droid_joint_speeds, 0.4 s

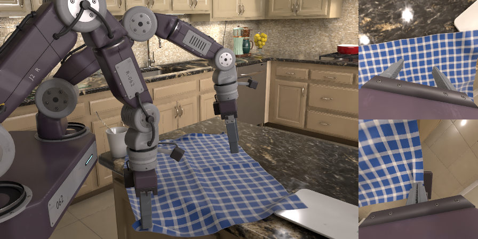R joints -39 35 124 0 21 26, 305 9 21, 0 0 -100, 23 -97 0, 2. L joints 13 45 77 3 49 -24, 549 295 108, 16 0 -99, -14 -99 -3, 88. Torso joints 739. Camera 409 -694 480, -3 96 -28, 100 2 -3

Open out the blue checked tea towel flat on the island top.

[0.00, 0.00, 0.01, 0.00, 0.00, 0.01, 0.96, -0.32, 0.57, -0.72, -0.13, 0.06, 0.90, 0.20, 0.000]
